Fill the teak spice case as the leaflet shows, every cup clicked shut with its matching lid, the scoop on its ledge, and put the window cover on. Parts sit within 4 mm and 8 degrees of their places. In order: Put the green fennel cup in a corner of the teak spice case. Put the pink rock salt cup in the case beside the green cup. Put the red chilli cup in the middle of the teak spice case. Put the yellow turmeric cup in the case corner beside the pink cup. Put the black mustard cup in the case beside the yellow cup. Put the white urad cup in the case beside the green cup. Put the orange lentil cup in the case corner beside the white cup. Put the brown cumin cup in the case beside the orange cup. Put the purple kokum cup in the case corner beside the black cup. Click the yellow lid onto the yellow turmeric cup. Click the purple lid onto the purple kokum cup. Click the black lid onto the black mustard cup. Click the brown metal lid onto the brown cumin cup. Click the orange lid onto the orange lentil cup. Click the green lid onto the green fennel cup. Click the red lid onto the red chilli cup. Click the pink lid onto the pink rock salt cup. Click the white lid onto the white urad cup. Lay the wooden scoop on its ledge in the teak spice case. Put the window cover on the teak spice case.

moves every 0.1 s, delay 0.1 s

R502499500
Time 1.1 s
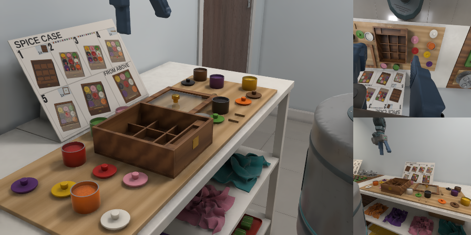C523 R477528434500600500432500427090e560423413

B503496500
B510487500
B519474500
B527463500
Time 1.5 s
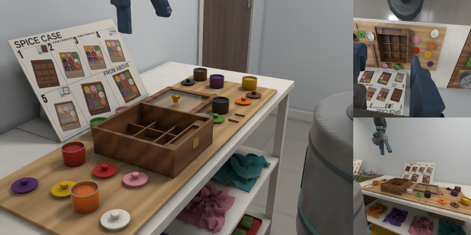C523 R477528437500600501432501427090e560423416

B533455500
R501498500 B534453500
B532457500
B526465500
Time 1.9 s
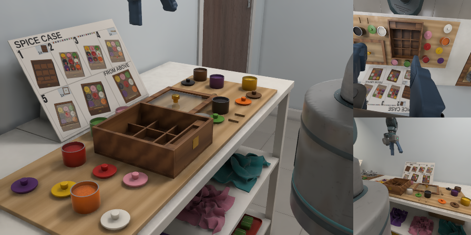C523 R480528461500600500431500427090e563423436

B518476500
B509488500
hold
hold
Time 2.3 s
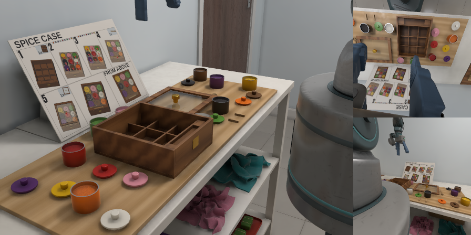C523 R481528471500600500432500427090e565423449

hold
hold
hold
hold
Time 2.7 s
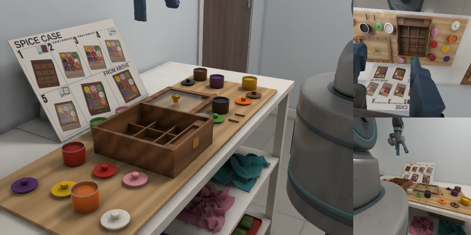C523 R481528470500600500432500427090e564423449

hold
R492505502500499501489
R480513505499498501469
R467523508498498501500
R460527510498497502471
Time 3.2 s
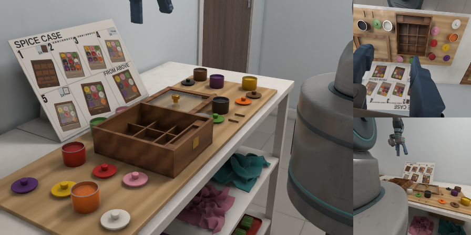C523 R479530471500600500432500426080e560425451

R457530510499496502500
R456530510499496503476
R456530510498497503500
R458527510498497503487
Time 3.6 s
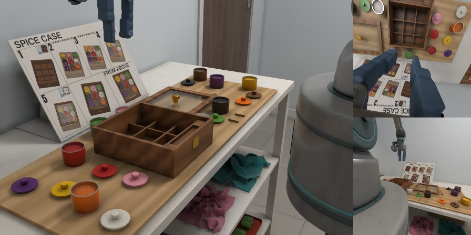C523 R462542475499600497436497423035e543436455

R467522508
R478515505499498502500
R490506502
hold
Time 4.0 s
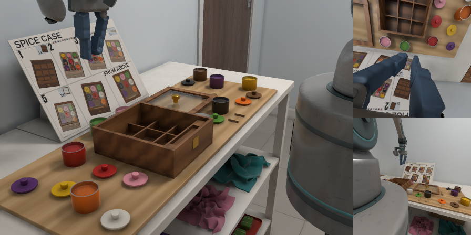C523 R445553478497600494439494421013e531448459

R501498500
hold
hold
hold
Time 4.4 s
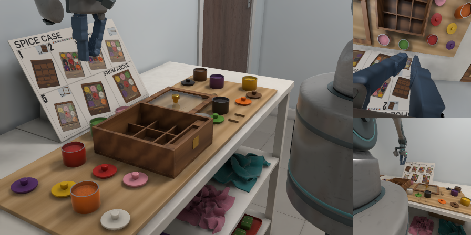C523 R444554478496600494439493421013e530449460

R502497501
R503497501
hold
hold
hold
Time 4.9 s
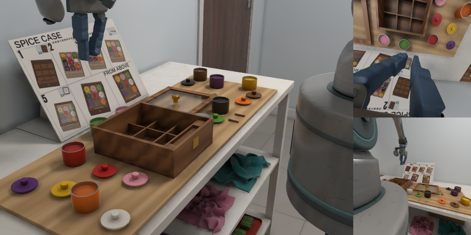C523 R444553479496600494439493421013e530448460

R502500500
R502504500e498508500
R502511500e498515500
R501518500e498522500
R501523500e497525501
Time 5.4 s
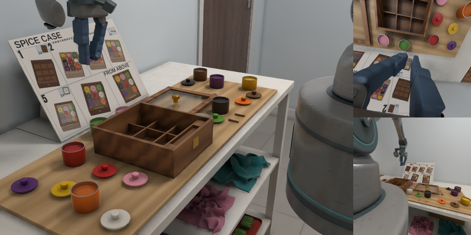C523 R444557479496600494439493421013e530451460

R501525500e497526501
R502523500e498525501
R502520500e499524500
R502519500e499524500
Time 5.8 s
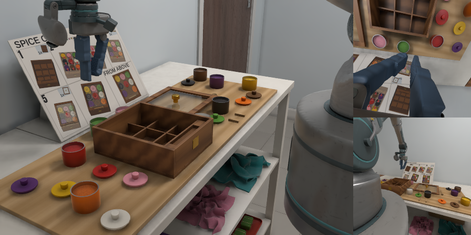C523 R444568479496600494439493421013e530460460

R501521500e498525500
R501521500e498525501
R501520500e498524500
R502519500e499523500
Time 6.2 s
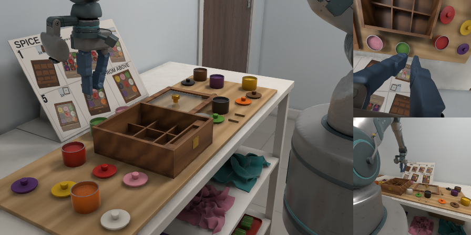C523 R444577479496600494439493421013e530469460

R502519500e499523500
R501520500e498524500
R501520500e498524501
R501518500e499523500
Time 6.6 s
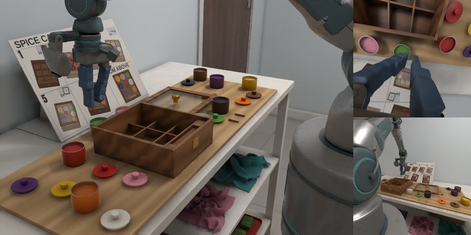C523 R444586479496600494439493421013e530478460

R502513500e500521500
R501506500e500514500
hold
hold
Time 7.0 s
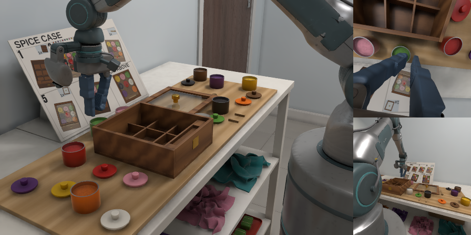C523 R444591479496600494439493421013e530486460

R502500500
hold
hold
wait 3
R499501500
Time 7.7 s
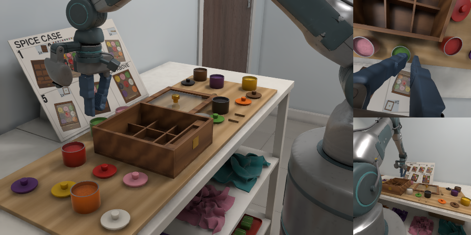C523 R444591479496600494439493421013e530485460

R497504501
R497513501
R499521501
R501526501
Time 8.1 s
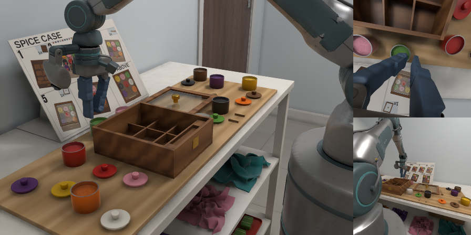C523 R443593479496600494439493421013e529487460

R502524501
R502516500
R501507499
R501504499
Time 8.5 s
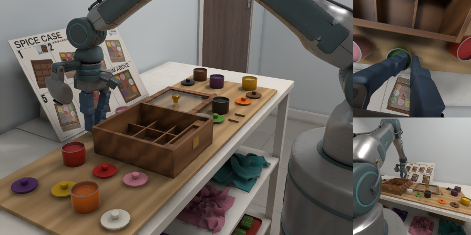C523 R443602479496600494439493421012e526491461

R501504499500500500488
hold
hold
hold
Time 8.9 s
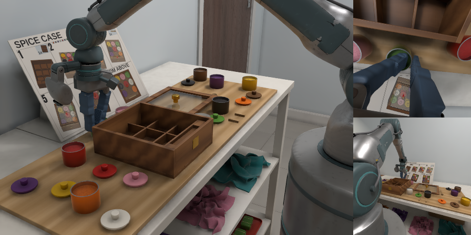C523 R443602479496600495439494421012e526491461

hold
hold
hold
hold
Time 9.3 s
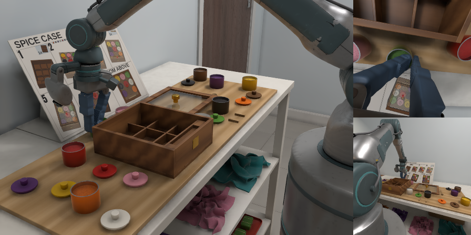C523 R443603479496600495439494421005e525492461

hold
hold
R502495500
R502481500
R503462500
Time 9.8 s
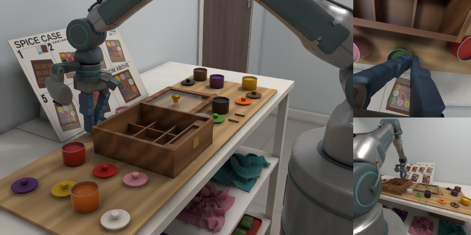C523 R443603479496600495439493421004e526491461

R505446500500499500500
R515445501500497500500
R531454503500496500500
R547468504500495500500
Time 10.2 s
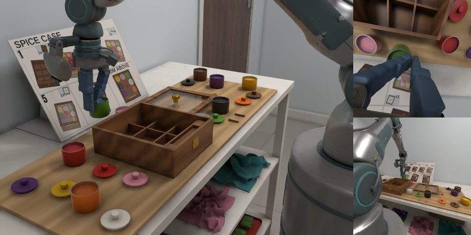C523 R444587479496600495440493420004e533483459

R556482505500495500500
R556500505500495499500
R551518505500495499500
R537528503500496499500
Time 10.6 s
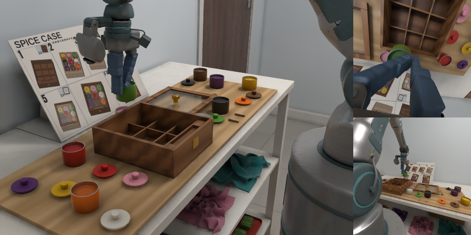C523 R465577481495600494446493416004e549469458

R519526501500497499500
R505518500
R501510500
R501504500
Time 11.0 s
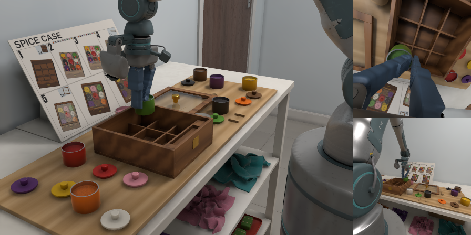C523 R475587482496600494450493414004e550469459

hold
hold
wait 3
R499501504500500501500
R497505507499500502500
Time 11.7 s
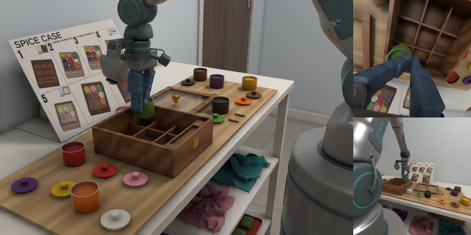C523 R474589482496600494450493414004e550469459

R498512507
R500517503
R502518500
R502516499
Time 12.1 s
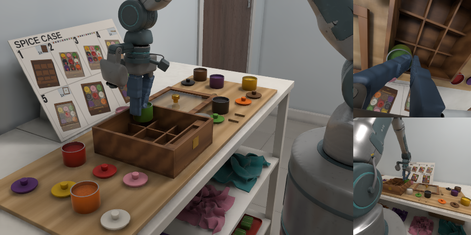C523 R473593484495600493450491414004e547471462

R502513498
R502510498500500500514
R502504499500500500507
hold
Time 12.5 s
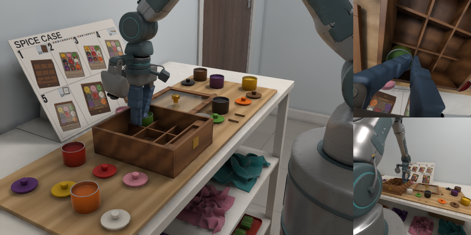C523 R473600484495600493450491414004e544474462

hold
R501503501
hold
R501501500500500501500
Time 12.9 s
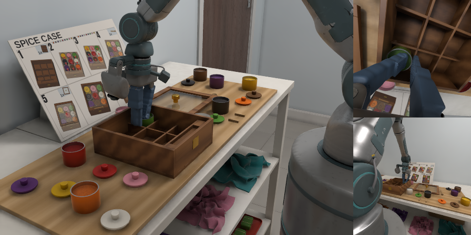C523 R473600484495600493450492414012e544474462

hold
hold
R501489500
R500475501
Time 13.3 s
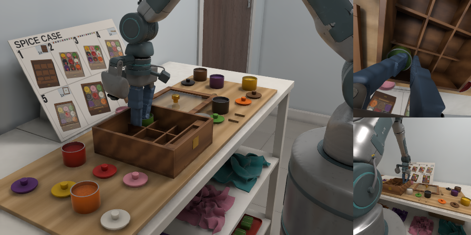C523 R473600484495600493450492414013e544474462

R498458503
R495453507500500500500
R483463518500500499500
R471482529
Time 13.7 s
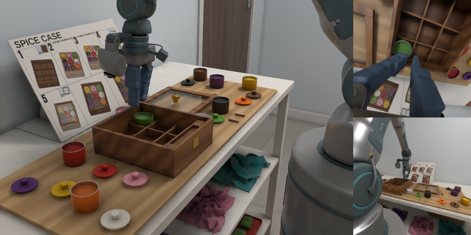C523 R471584486494600493450491414013e550469461

R467507533501500498500
R472523528
R483526517
R493520508
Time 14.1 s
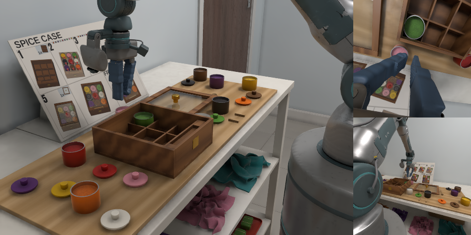C523 R459588498497600494450493414013e540478467

R499512502
R500506501
R501502500500500500500
R501500500
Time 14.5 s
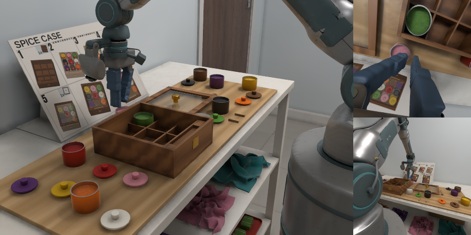C523 R458593499496600494450493414013e537482469

hold
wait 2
R502507500
R502515501
R501522501
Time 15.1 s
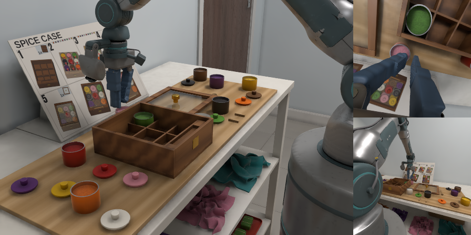C523 R458594499497600494450493414013e536483469

R501522500
R502516499
R502507500
R501503500500500500488
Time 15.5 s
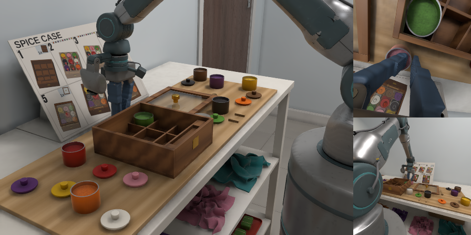C523 R458602499497600494450493414013e533486470

hold
R501502499
hold
hold
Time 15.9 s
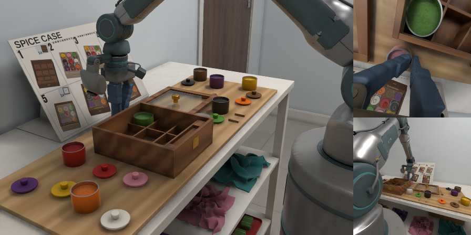C523 R457603499497600495450494414005e533487470

hold
R502499500
R502490500
R502477501
R502461501
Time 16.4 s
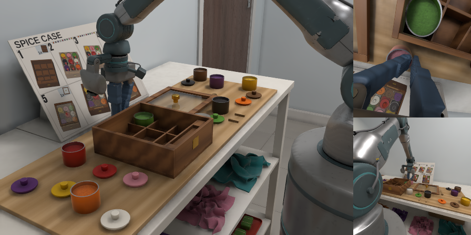C523 R458602499497600494450493414005e533486470

R502452499501500500500
R504451490502500499500
R507456478504500497500
R510468465505500496500
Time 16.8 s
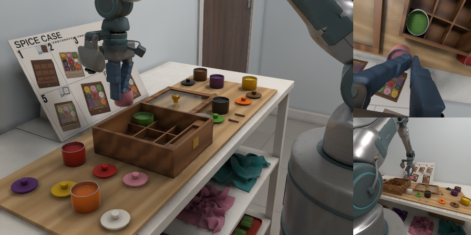C523 R458587499497600495450494414005e539479467

R512480457505500497500
R514494452505500497500
R515503453505500497500
R513516460505500497500
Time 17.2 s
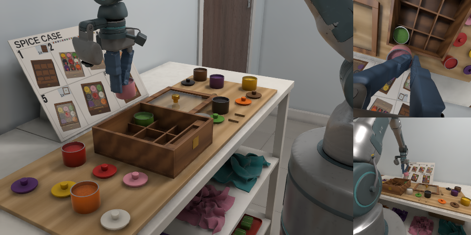C523 R462576484501600502450502414005e545472456

R509526471504500497500
R506527485
R503519495
R502509499
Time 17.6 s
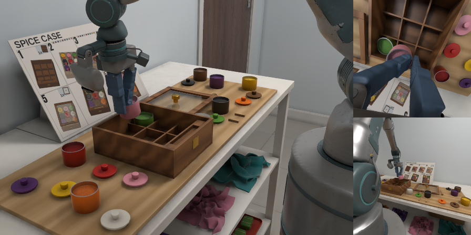C523 R466584469505599509450511414005e543472450

R501504500
hold
hold
R502498500
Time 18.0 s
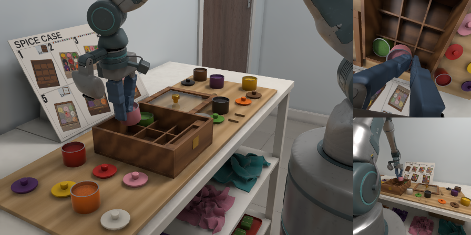C523 R466589469505599509450510414005e542473450

hold
hold
hold
R498501502499500501500
R496504505498500503500
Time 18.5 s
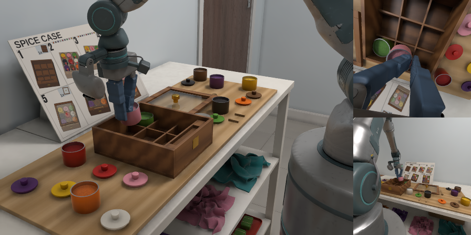C523 R466589469505599509450510414005e542473450

R497509506
R501513504
R501512500
R500508498
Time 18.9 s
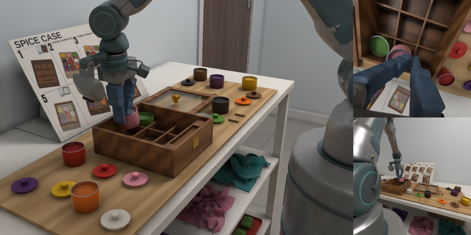C523 R465593471503600507450507414005e541474451

R500505496
R500505497
R501507499497500502500
R503508501494500504500
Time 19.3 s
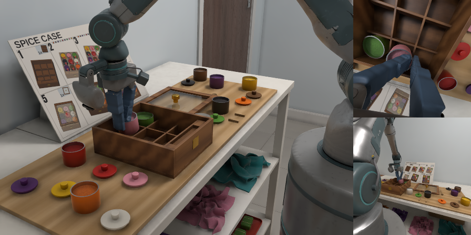C523 R465596469503600507450507414005e539476451

R504508502490500506500
R504506502489500507514
R503503502492500505507
hold
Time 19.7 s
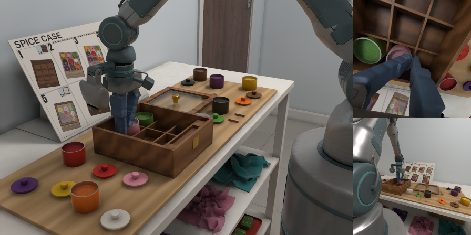C523 R465600470496600495450494414005e540475455

R502502500499500500500
hold
hold
R501500500
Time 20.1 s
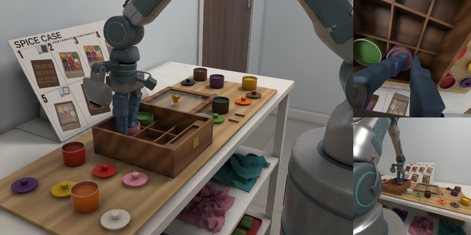C523 R465600470494599492450490414012e541475457

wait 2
R501490500
R501477500
R499462497
R495456493
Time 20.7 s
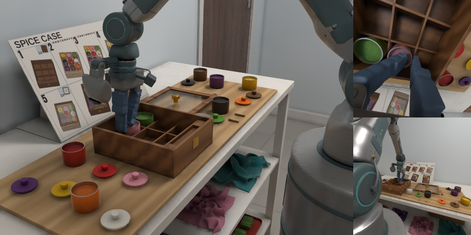C523 R465596470494599492450490414013e542474456

R484461484501500499500
R473474474
R465488468
R462497466500500499500
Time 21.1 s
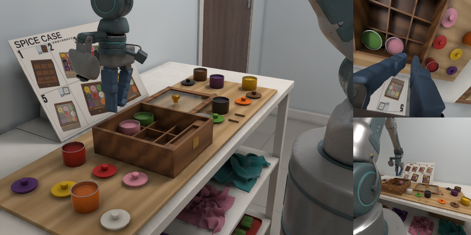C523 R459582464495600493450491414013e544471452

R463503465
R465508465501500500500
R469515469
R474522474500500500500
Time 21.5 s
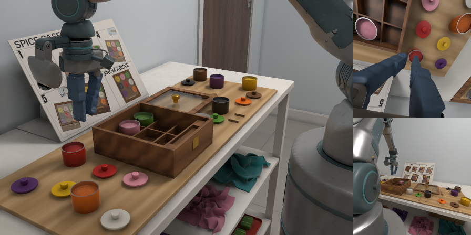C523 R443583450496600494450493414013e533480446

R484522485500500500500
R493517493
R499509498
R501505499
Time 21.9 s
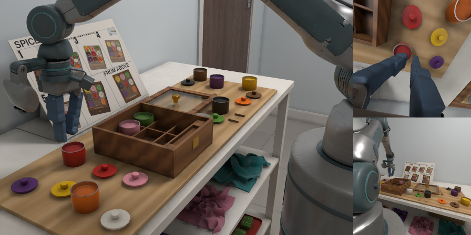C523 R435591442497600495450494414013e525489443

hold
hold
hold
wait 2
R501507499
